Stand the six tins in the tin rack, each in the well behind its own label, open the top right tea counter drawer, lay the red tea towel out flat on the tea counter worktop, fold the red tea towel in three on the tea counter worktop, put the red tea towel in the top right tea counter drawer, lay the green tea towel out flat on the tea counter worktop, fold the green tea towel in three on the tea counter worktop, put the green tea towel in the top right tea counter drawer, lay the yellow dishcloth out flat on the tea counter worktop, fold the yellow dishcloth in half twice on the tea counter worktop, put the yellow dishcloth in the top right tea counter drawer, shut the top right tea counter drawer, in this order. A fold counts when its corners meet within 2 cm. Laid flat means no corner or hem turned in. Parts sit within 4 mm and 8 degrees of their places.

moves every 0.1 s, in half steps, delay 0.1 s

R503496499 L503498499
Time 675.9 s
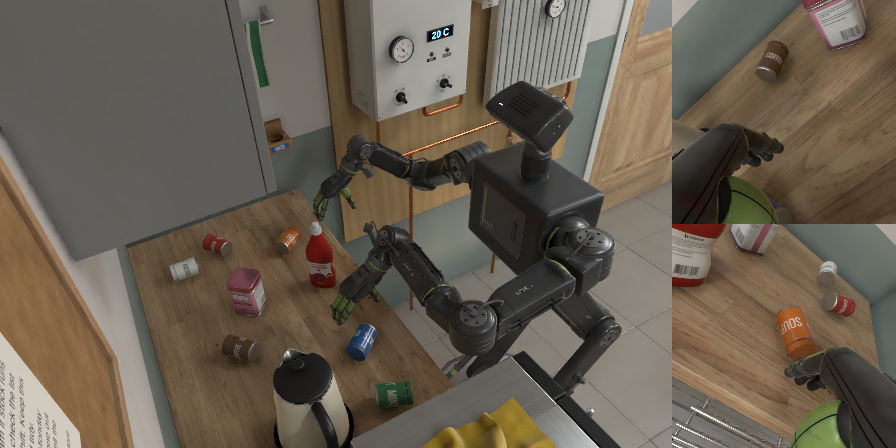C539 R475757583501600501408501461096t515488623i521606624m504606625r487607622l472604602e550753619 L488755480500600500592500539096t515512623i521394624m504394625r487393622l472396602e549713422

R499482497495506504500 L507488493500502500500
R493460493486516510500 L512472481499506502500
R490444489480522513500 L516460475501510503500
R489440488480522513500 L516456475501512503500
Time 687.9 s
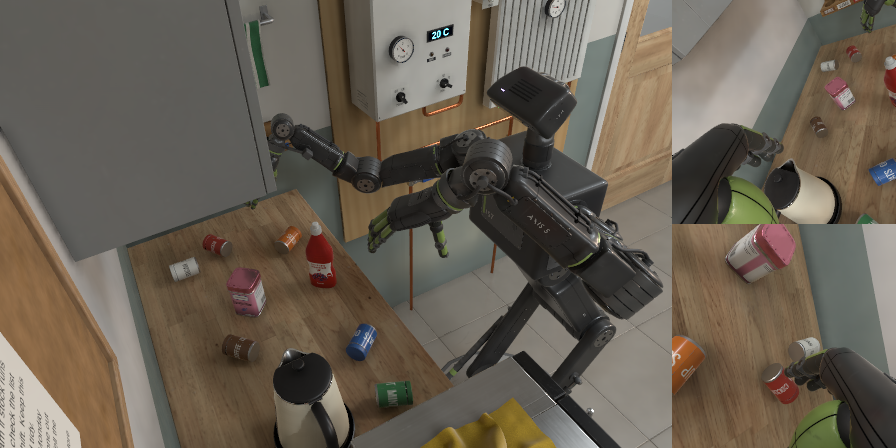C539 R421727577473590534454519413096t515488623i521606624m504606625r487607622l472604602e502720581 L517655423494600503594507467096t515512623i521394624m504394625r487393622l472396602e597657394

R502494508501468506500
R502492508500474504500
R503494507501480503500
R502494504501484503500
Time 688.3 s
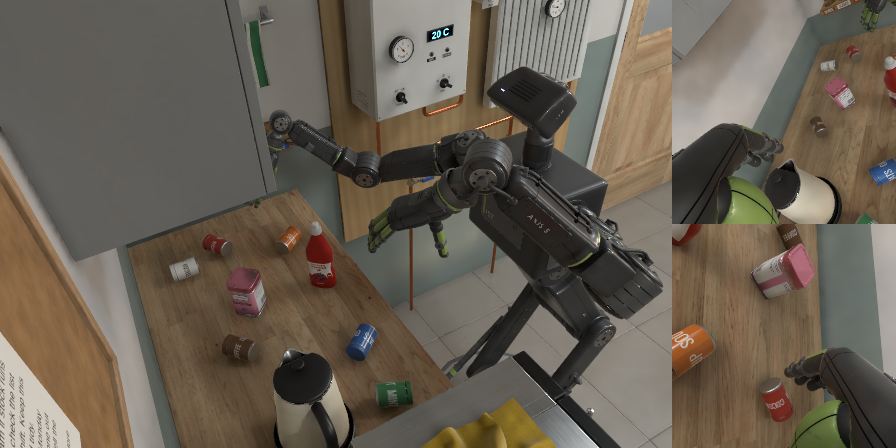C539 R420726578464589527474518405096t515488623i521606624m504606625r487607622l472604602e502717583 L517655423494600503594507467096t515512623i521394624m504394625r487393622l472396602e597657394

R502496501501490503500
R502496501501496503500
R503498499499498502500
hold
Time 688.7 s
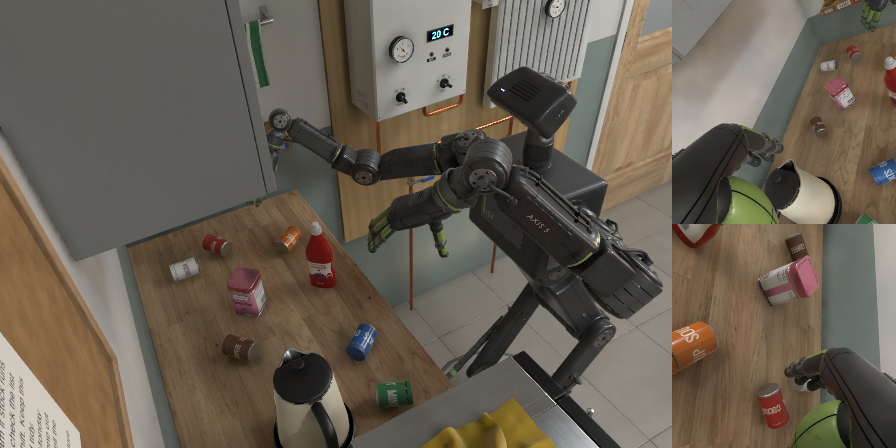C539 R420726579461589525480518404096t515488623i521606624m504606625r487607622l472604602e502717584 L517655423494600503594507467096t515512623i521394624m504394625r487393622l472396602e597657394

hold
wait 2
R504496498
R505494496
hold
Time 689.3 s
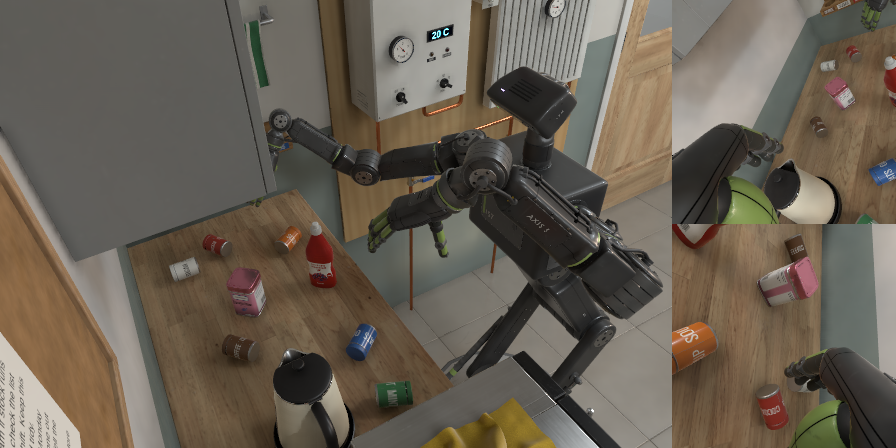C539 R420726578461589524480518404096t515488623i521606624m504606625r487607622l472604602e502717584 L517655423494600503594507467096t515512623i521394624m504394625r487393622l472396602e597657394

hold
hold
B500497503
B500490511
B501481521
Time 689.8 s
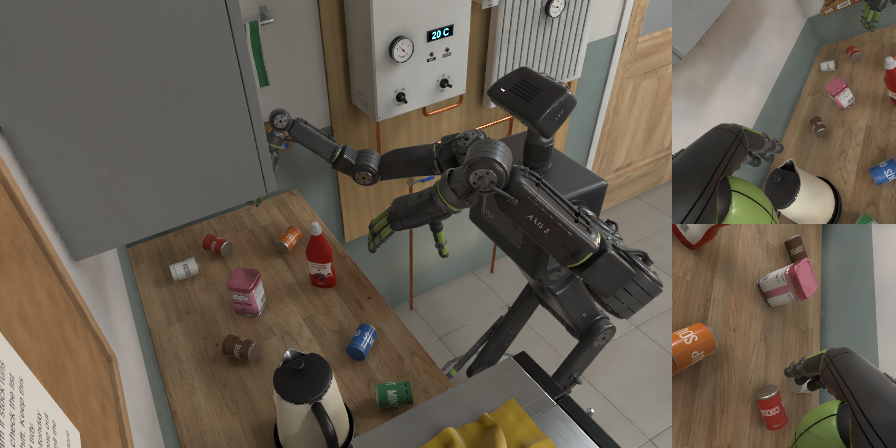C539 R419726577460589524481518403096t515488623i521606624m504606625r487607622l472604602e500717584 L518655423494600503594507468096t515512623i521394624m504394625r487393622l472396602e598657396

B502473530
B502465539
B502457547
B503451553
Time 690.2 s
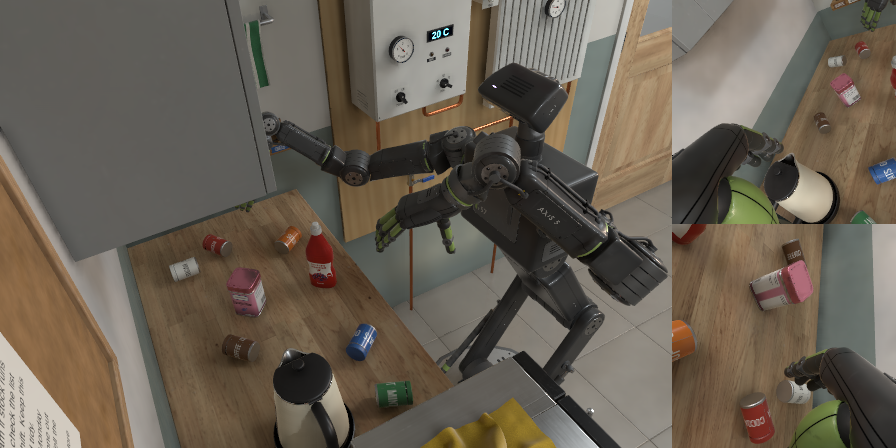C539 R408726570458589520491518402096t515488623i521606624m504606625r487607622l472604602e487717585 L521655426493600502597507478096t515512623i521394624m504394625r487393622l472396602e604657409

B504446559
B505443563
B505441566
B506439567
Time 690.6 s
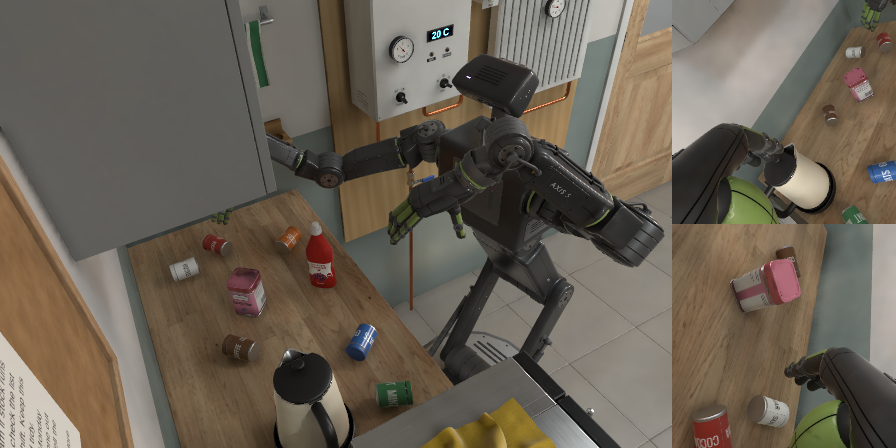C539 R390726555455589512508518402096t515488623i521606624m504606625r487607622l472604602e464717582 L527655433493600501600507495096t515512623i521394624m504394625r487393622l472396602e612657431

B505440567
B505442565
B504444561
B504448556
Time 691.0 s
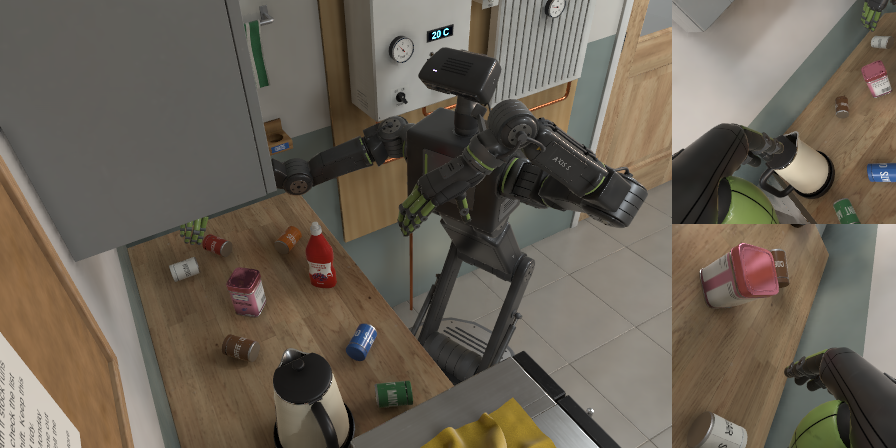C539 R373726534454589503528518406096t515488623i521606624m504606625r487607622l472604602e441717576 L531655442493600499599507515096t515512623i521394624m504394625r487393622l472396602e616657456

B503454550
B503461543
B502469535
B501477526
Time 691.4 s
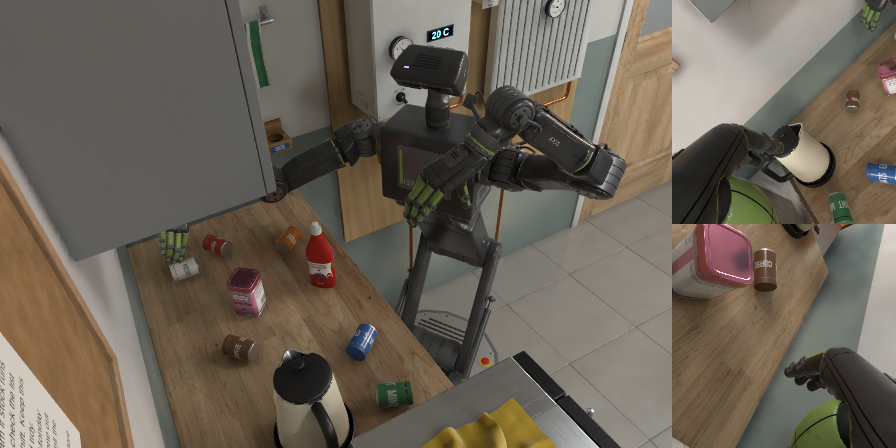C539 R363726517454589496541518410096t515488623i521606624m504606625r487607622l472604602e426717568 L533655449493600498595507529096t515512623i521394624m504394625r487393622l472396602e615657473

B500486516
B500494507
hold
hold
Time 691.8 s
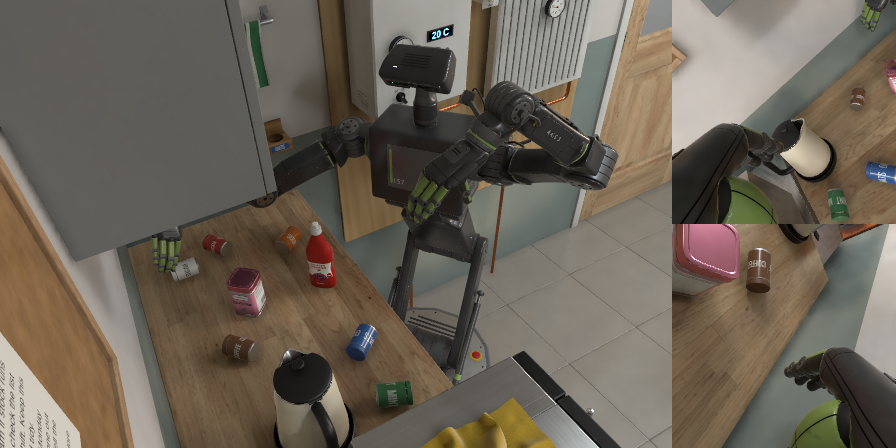C539 R362726511454589495545518412096t515488623i521606624m504606625r487607622l472604602e423717567 L534655451493600498594507533096t515512623i521394624m504394625r487393622l472396602e615657477

hold
hold
hold
hold
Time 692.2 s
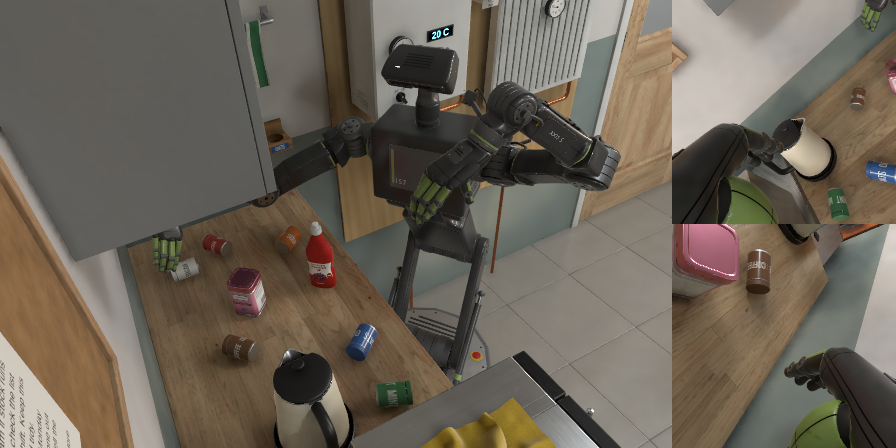C539 R362726511454589495545518412096t515488623i521606624m504606625r487607622l472604602e423717567 L535655450493600498594507533096t515512623i521394624m504394625r487393622l472396602e615657477

hold
hold
R496520526504502493500r500497500l500498501
R488546549508506486500t500509502i500495501m500497500r500494500l500496502
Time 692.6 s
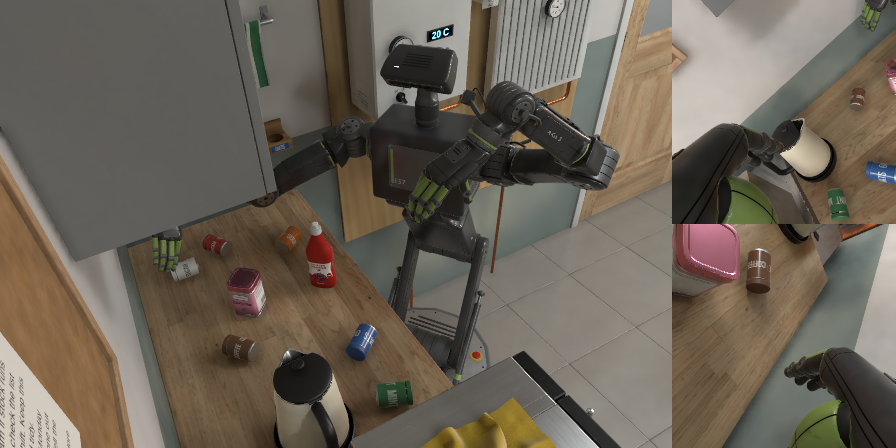C539 R362726512454589495545518412096t515488623i521606624m504606625r487607622l472604602e422717568 L535655450493600498594507533096t515512623i521394624m504394625r487393622l472396602e615657477

R482558562511508483500t500504501i500496501m500495500r500496500l500498501
R483558560511508483500t500506501i500493501m500495500r500495500l500499501
R485556561512508481500t500503500i500495500m500495500r500495500
R486556560512506481500t500505500i500495500m500495500r500495500l500495503
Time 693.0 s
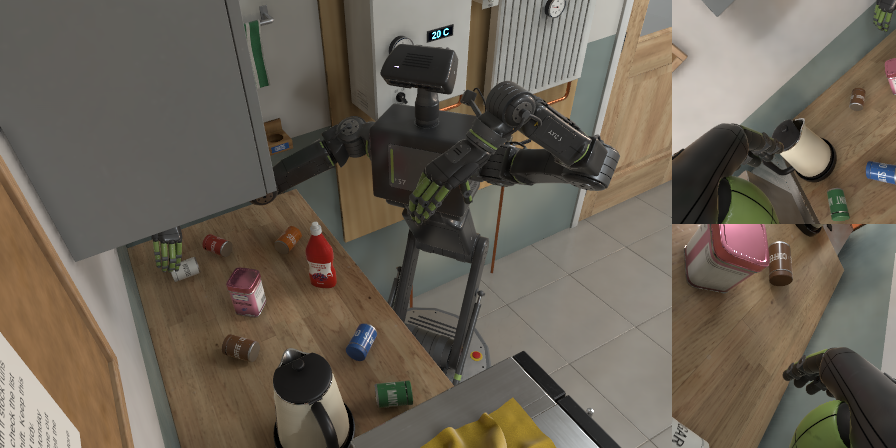C539 R358739525466594504542519411090t515495625i521598626m504601625r488600622l472601604e421719574 L534655451493600498594507533096t515512623i521394624m504394625r487393622l472396602e615657477

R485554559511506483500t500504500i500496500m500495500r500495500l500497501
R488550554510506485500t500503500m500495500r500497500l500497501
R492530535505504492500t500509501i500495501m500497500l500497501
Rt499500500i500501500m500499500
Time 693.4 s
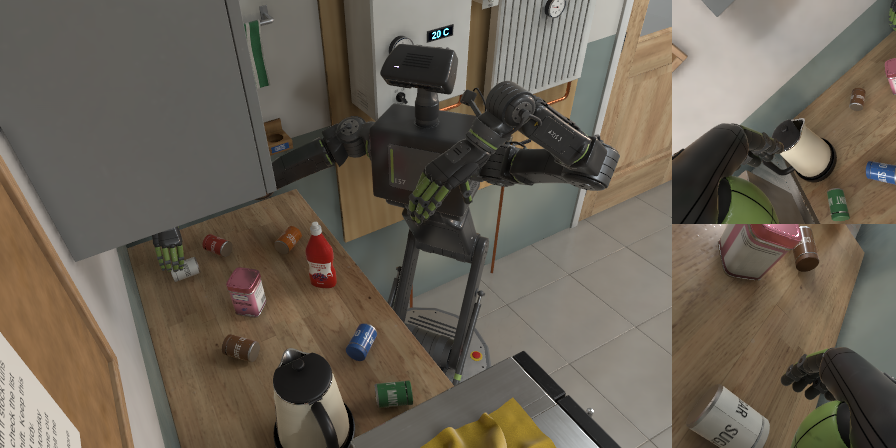C539 R356751537479597512540520411079t515500625i521593626m504595625r488594622l472597606e419716577 L534655450493600498594507533096t515512623i521394624m504394625r487393622l472396602e615657477

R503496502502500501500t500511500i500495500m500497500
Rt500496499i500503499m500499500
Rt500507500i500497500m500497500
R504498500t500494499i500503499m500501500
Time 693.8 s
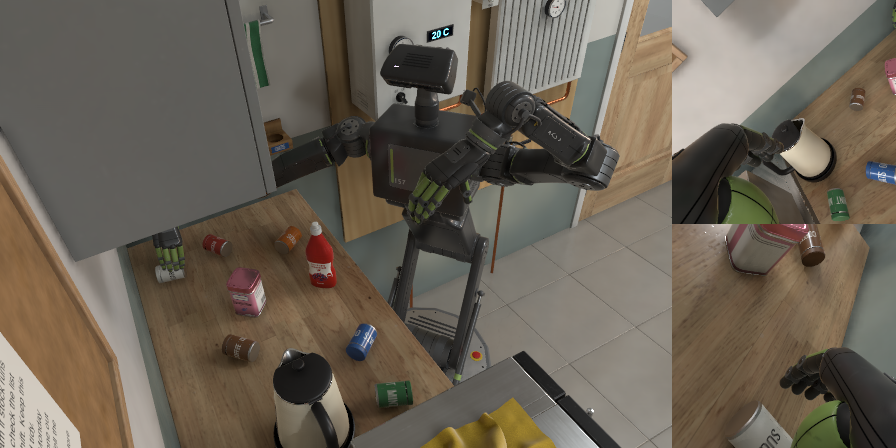C539 R355751538479597513540521411073t515505625i521592626m504593625r488594622l472595607e419716577 L534655450493600498594507533096t515512623i521394624m504394625r487393622l472396602e615657477

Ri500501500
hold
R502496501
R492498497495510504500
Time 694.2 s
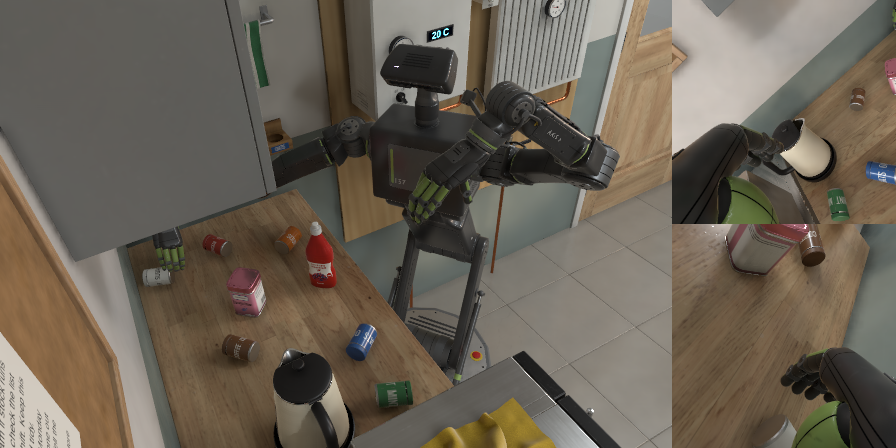C539 R355752538479597513540521411077t515501624i521593625m504593625r488594622l472595607e419716577 L534655450493600498594507533096t515512623i521394624m504394625r487393622l472396602e615657477

R478500493489520510500
R472506492486526515500
R474508493486526515500
R478512493486526515500
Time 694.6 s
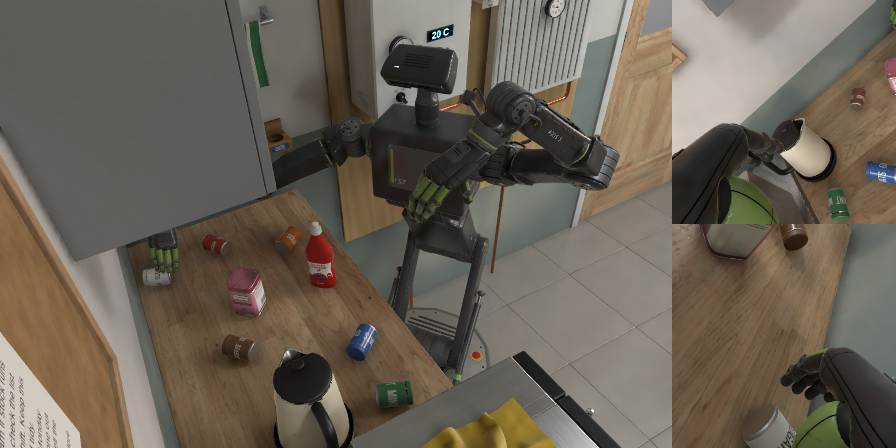C539 R350753536473596509525516405078t515501624i521593626m504593625r488594622l472595607e420721579 L534655450493600498594507533096t515512623i521394624m504394625r487393622l472396602e615657477

R483514494486526515500
R487522494491520511500
R490530496494510506500
R493544496
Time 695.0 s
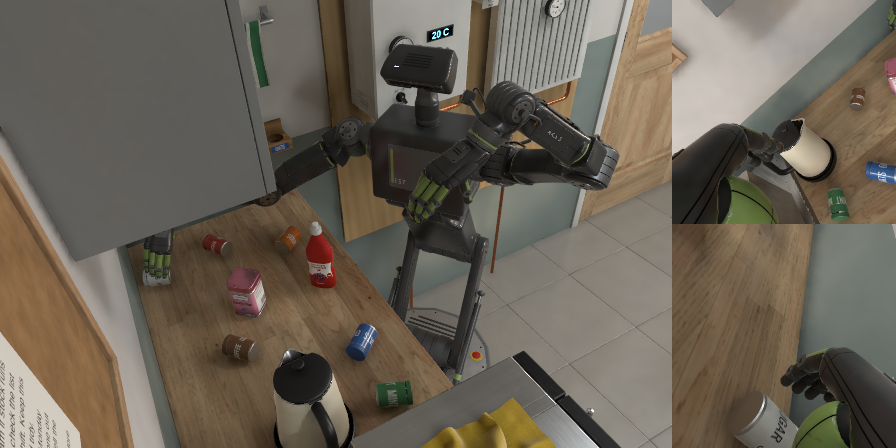C539 R345757534466594507508510401078t515501624i521593626m504593625r488594622l472595607e423728581 L534655450493600498594507533096t515512623i521394624m504394625r487393622l472396602e615657477

R495554497499500502500
R498538499
R502514501
hold
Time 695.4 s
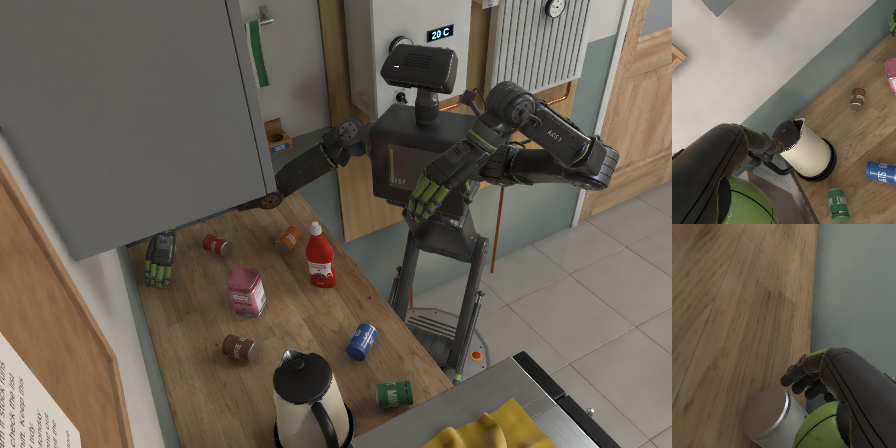C539 R344766534466594506508509401078t515501624i521593626m504593625r488594622l472595607e424730581 L534655450493600498594507533096t515512623i521394624m504394625r487393622l472396602e615657477

hold
hold
hold
Rt500507500i500496500m500495500r500495500l501488502
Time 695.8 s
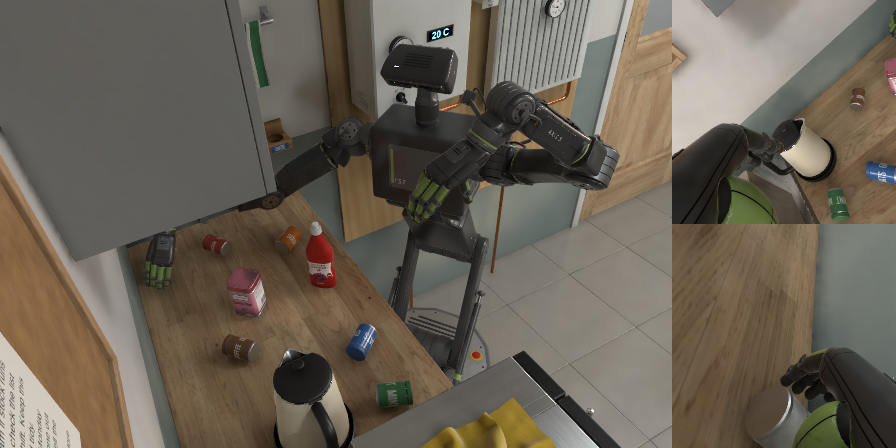C539 R344767534465594506508509401078t515501624i521593626m504593625r488594622l472595607e424730581 L534655450493600498594507533096t515512623i521394624m504394625r487393622l472396602e615657477

hold
Rt500506500i500496500m500495500r500495500l500490502
Rt500506500i500496500m500495500r500495500l500493501
Rt500505500i500496500m500495500r500495500l500494500
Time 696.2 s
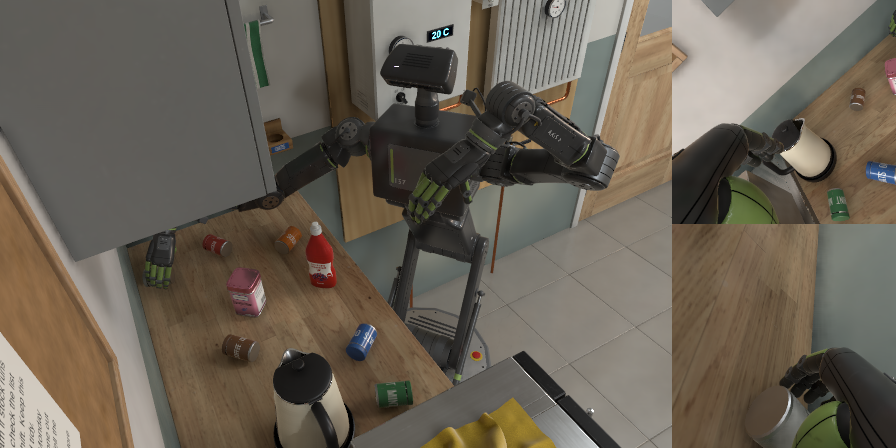C539 R344767534466594506508509401064t515509624i521588626m504587625r488588622l472581609e424730581 L534655450493600498594507533096t515512623i521394624m504394625r487393622l472396602e615657477

Rt500505500i500496500m500495500r500495500
Rt500504500i500496500m500495500r500495500l500496500
Rt500504500i500495500m500495500r500495500l500495500
Rt500504500i500495500m500495500r500495500l500495500
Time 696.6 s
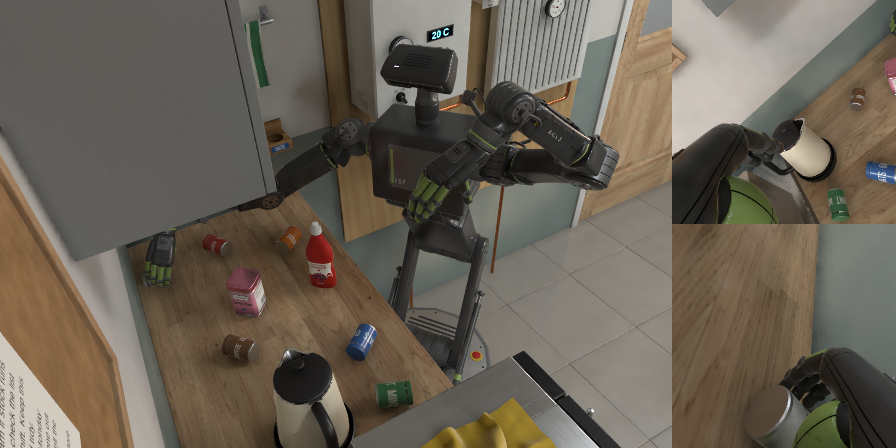C539 R344767534465594506508509401053t515514624i521582626m504581625r488581622l472574609e424730581 L534655450493600498594507533096t515512623i521394624m504394625r487393622l472396602e615657477

Rt500504500i500495500m499500500r500495500l500495500
Rt500499500i500495500m500501500r500495500l500495500
Rt500508500i500497500m500498500r500499500l500506500
Rt501519497i500493499m500494499r500498500
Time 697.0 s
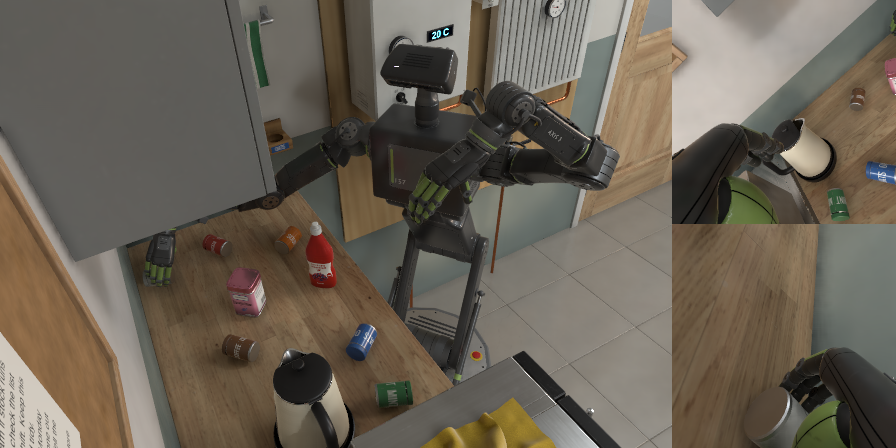C539 R344767534465594506508509401052t515513624i521579626m504581625r488577622l472569609e424730581 L534655450493600498594507533096t515512623i521394624m504394625r487393622l472396602e615657477

Rt502529494i500489498m500492498r500497499
Rt502526494i500487498
Rt501526494i500485498m500491498l500498500
Re495494511
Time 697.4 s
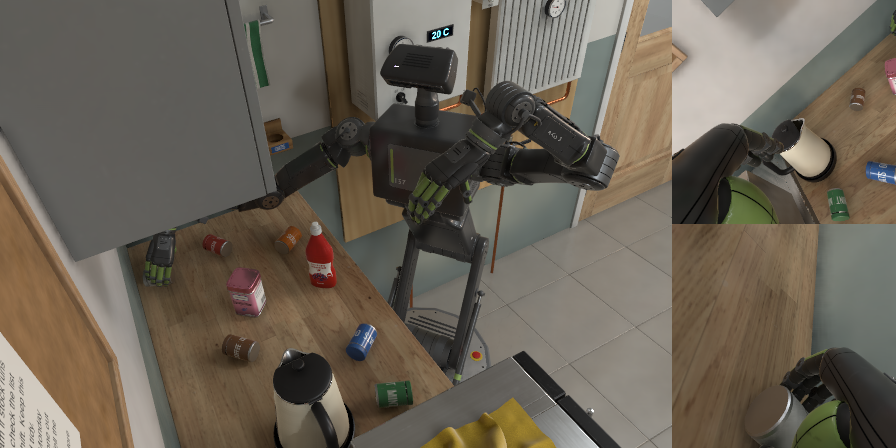C539 R344767534465594506508509401048t516517624i521580625m504579625r487578621l472576609e424730581 L534655450493600498594507533096t515512623i521394624m504394625r487393622l472396602e615657477

R503494499e492490524
Re489484529
Re491484525
Re491482525
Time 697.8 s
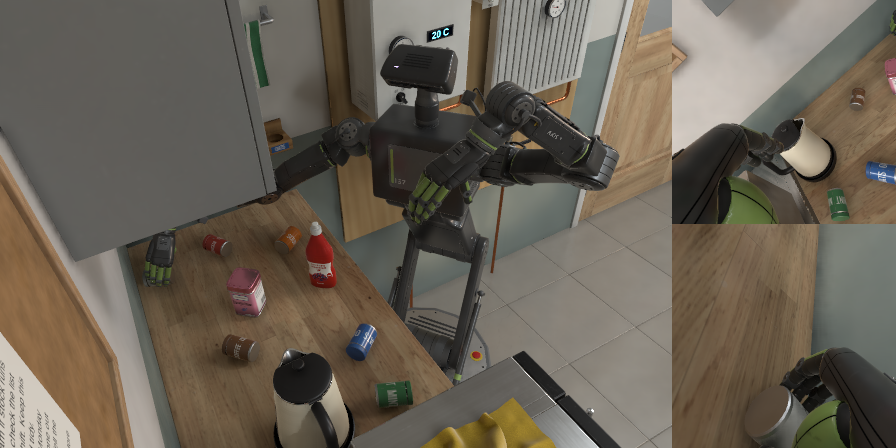C539 R344766534465594506508509401048t516517624i521579625m504579625r487577621l472575609e422727587 L534655451493600498594507533096t515512623i521394624m504394625r487393622l472396602e615657477

Re492482524
Re492480521
Re492480516
hold
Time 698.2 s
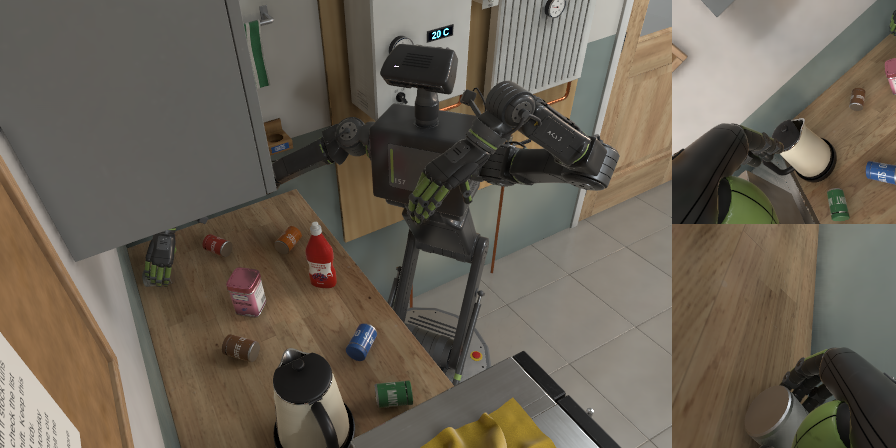C539 R344767534465594506508509401048t516517624i521579625m504579625r487577621l472575609e420724592 L534655450493600498594507533096t515512623i521394624m504394625r487393622l472396602e615657477

hold
R504494500
R508476498
R512456496t499526494
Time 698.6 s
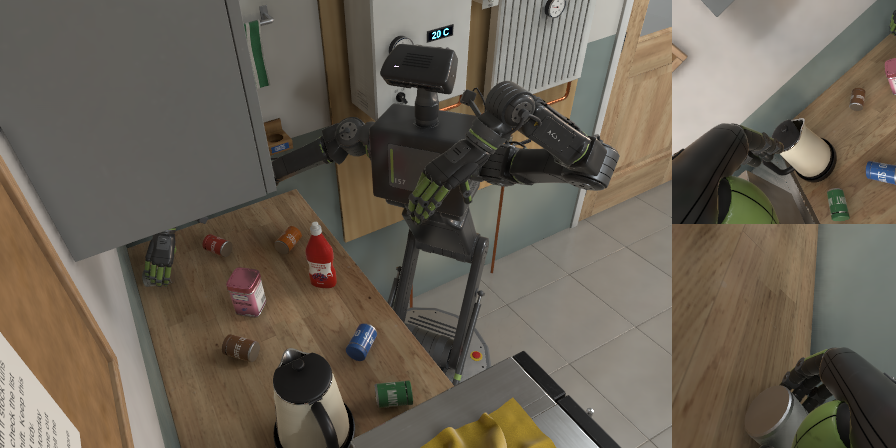C539 R344765533466594506508509401048t516517624i521579625m504579625r487577621l472575609e419723592 L534655450493600498594507533096t515512623i521394624m504394625r487393622l472396602e615657477

R514448490
R515452483
R515456476
R515460472
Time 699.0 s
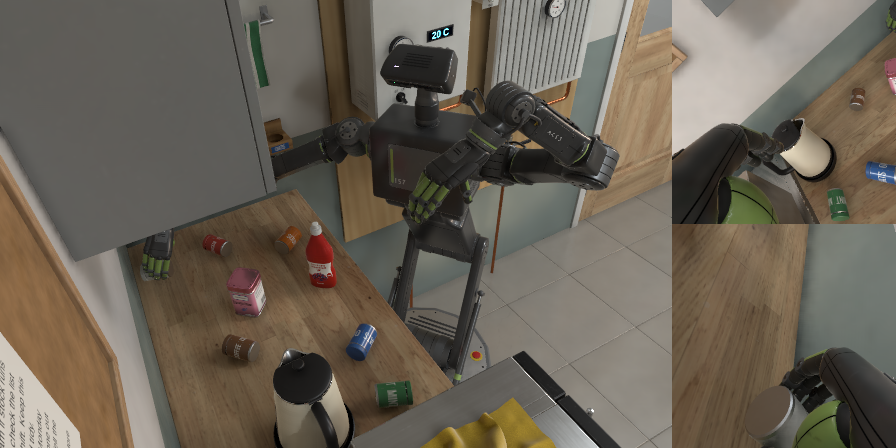C539 R347756530466594506508509401048t515517624i521579625m503579625r487577621l472575609e419720592 L534655450493600498594507533096t515512623i521394624m504394625r487393622l472396602e615657477

R513474480
hold
hold
hold
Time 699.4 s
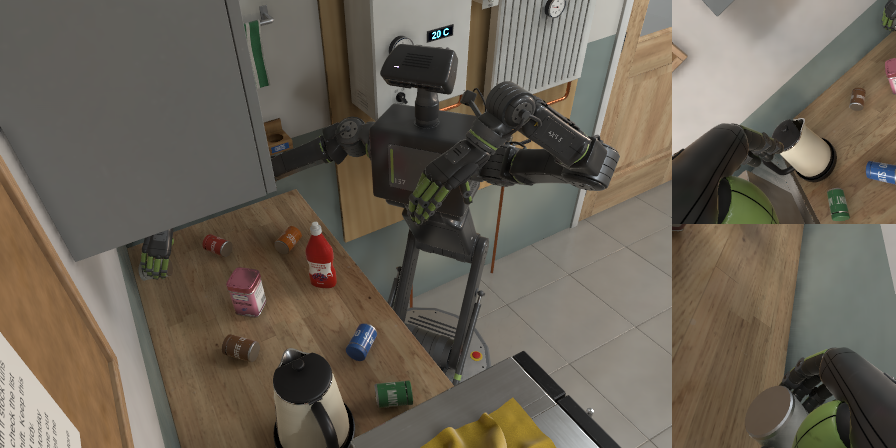C539 R348753527466594506508509401048t515517624i521579625m503579625r487577621l472575609e419720590 L534655450493600498594507533096t515512623i521394624m504394625r487393622l472396602e615657477

B502503500
B508512500
B517525499
B525536499
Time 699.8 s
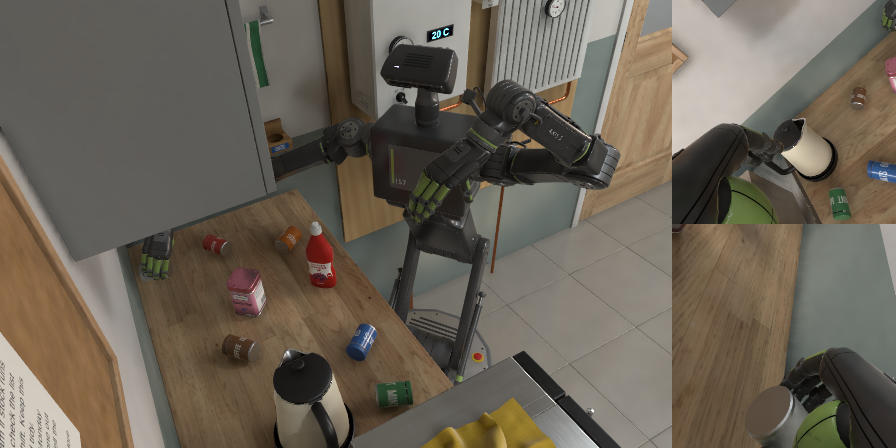C539 R350753524466594505507508401048t515517624i521579625m503579625r487577621l472575609e421720585 L536654447494600497594507533096t515512623i521394624m504394625r487393622l472396602e618657471

B531544500
B533547500
B532546499
B528540499
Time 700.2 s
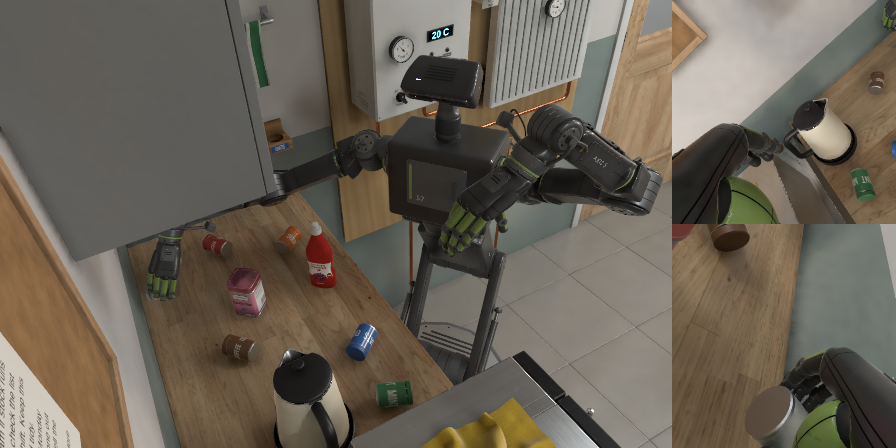C539 R362753499465594507508510401048t515517624i521579625m503579625r487577621l472575609e432720564 L548655422493600499594507533096t515512623i521394624m504394625r487393622l472396602e628657450

B522531499
B513519500
hold
hold
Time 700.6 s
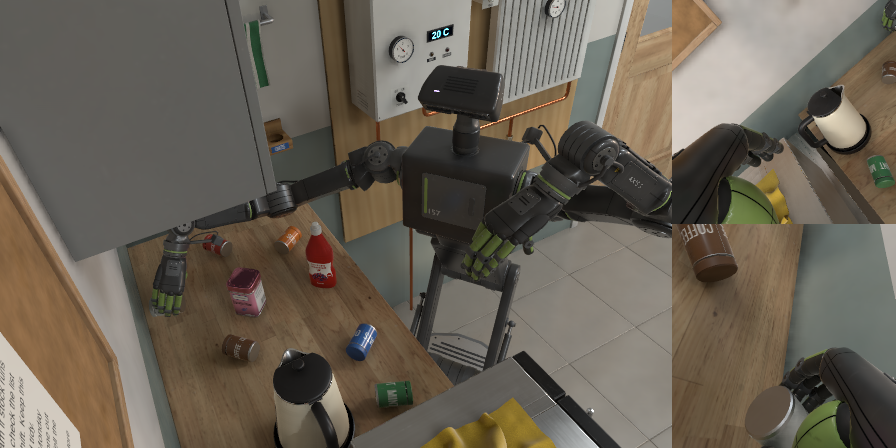C539 R367752490465594506507510401048t515517624i521579625m503579625r487577621l472575609e437720555 L553655412493600499594507533096t515512623i521394624m504394625r487393622l472396602e633657440

hold
hold
hold
hold
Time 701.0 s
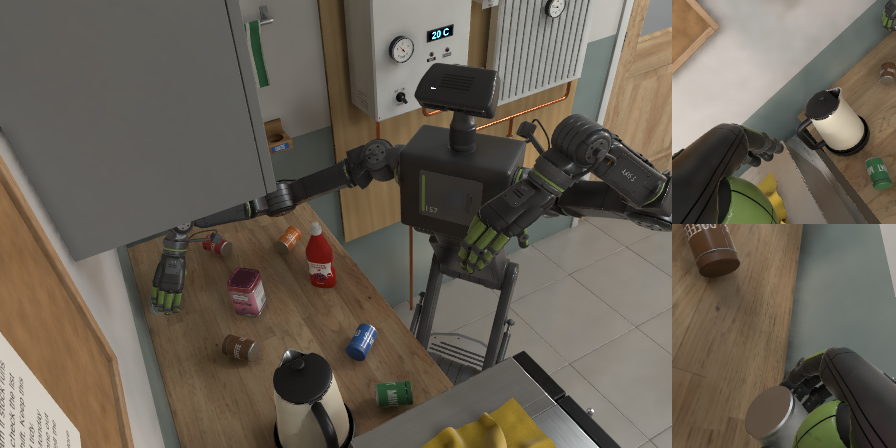C539 R365753492466594506507509401048t515517624i521579625m503579625r487577621l472575609e437720554 L552654415493600498594507532096t515512623i521394624m504394625r487393622l472396602e632657441

hold
hold
hold
hold
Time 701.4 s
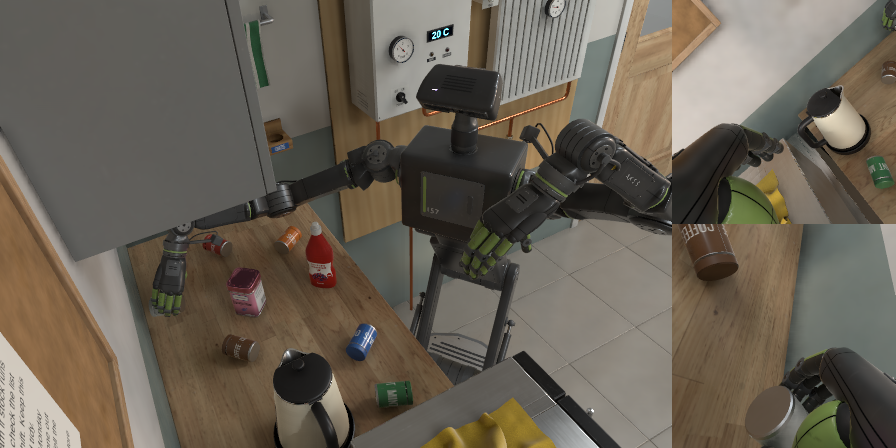C539 R366753491466594506507509401048t515517624i521579625m503579625r487577621l472575609e437720554 L552655414493600498594507533096t515512623i521394624m504394625r487393622l472396602e633657440

R512498533500508500500
R523500566500514500500
R526500580499516502500
R525502577500516500500
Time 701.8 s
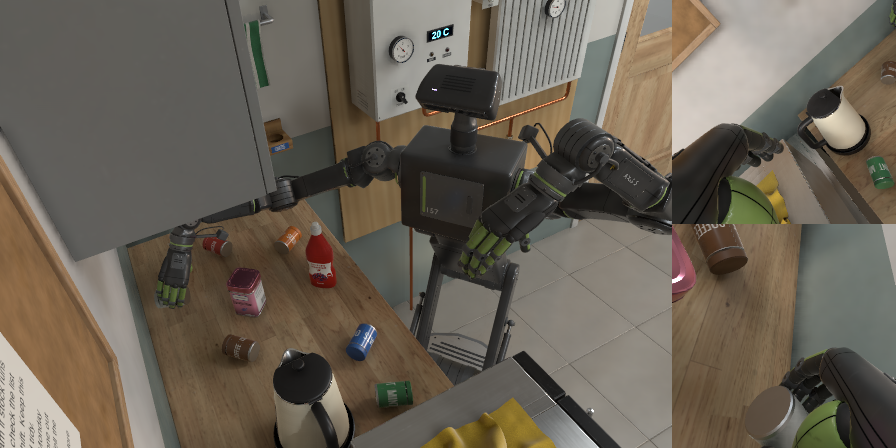C539 R369753502466594509499509400048t515517624i521579625m503579625r487577621l472575609e438722569 L552655414493600498594507533096t515512623i521394624m504394625r487393622l472396602e633657440

R523506573500516500500
R520510569500516500500t501526494i499485498m501491499r501497500 L504500498
R518516565500516500500
R516524562500514500500
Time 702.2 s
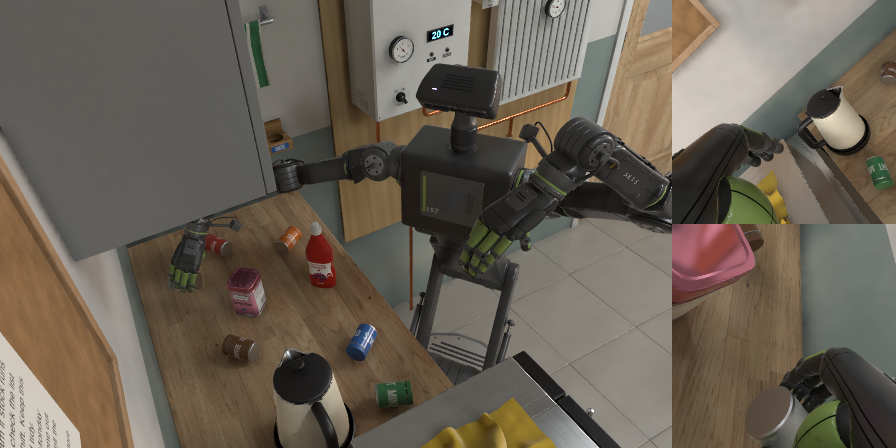C539 R373756517467593512487508401048t515517624i521579626m504580626r488577621l472575609e442718587 L552655414493600498594507533096t515512623i521394624m504394625r487393622l472396602e633657440

R514538561500512500500
R512546557501512498500
R507530538
R505508515502504501500
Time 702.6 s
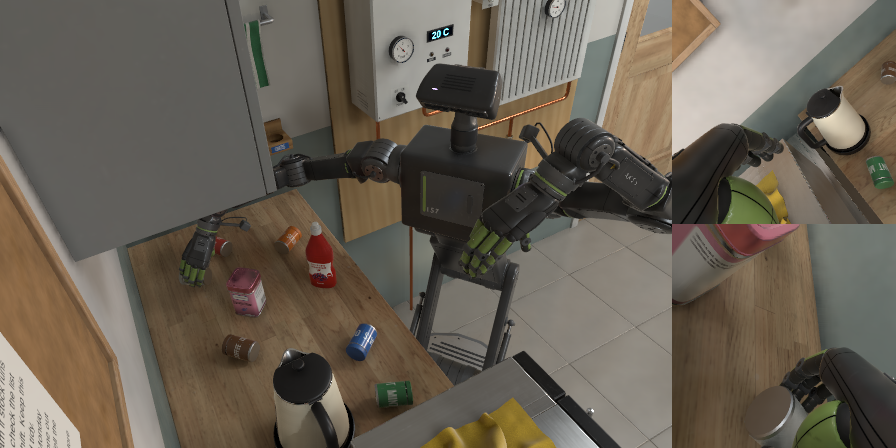C539 R375764528468594515480508402048t515517624i521579626m504579626r488577622l472575609e447723595 L552655414493600498594507533096t515512623i521394624m504394625r487393622l472396602e633657440

R503496502
hold
hold
hold
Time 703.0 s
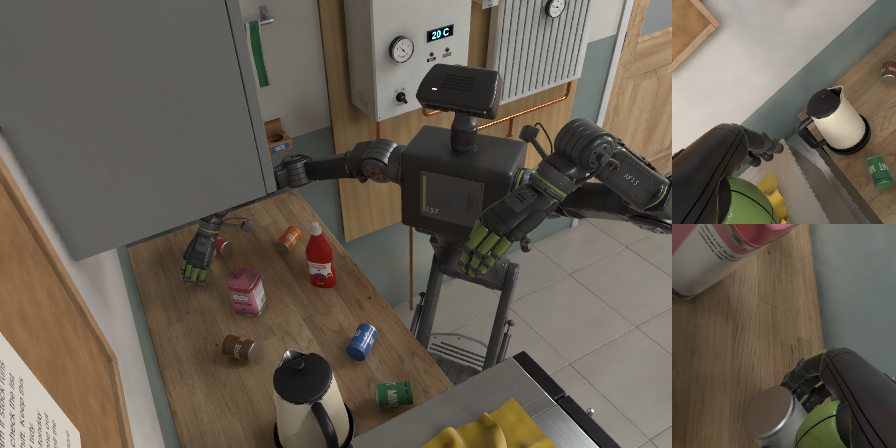C539 R375764528468593515479509403048t515517624i521579626m504579626r488577622l472575609e448723595 L552655414493600498594507533096t515512623i521394624m504394625r487393622l472396602e632657440

R502498501
R502500501
R504502500
R504504500500498500500
R503504499
